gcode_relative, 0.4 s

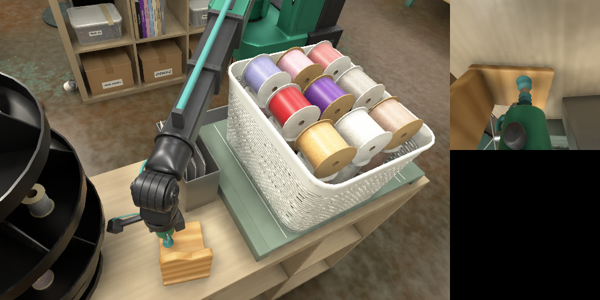R 587 653 783, -3 11 -99, -2 -99 -11, 40. Camera 654 918 1450, -36 -53 -77, -89 45 10

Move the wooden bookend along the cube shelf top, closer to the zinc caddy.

G91 G1 X-0.2 Y0.3 Z10.9
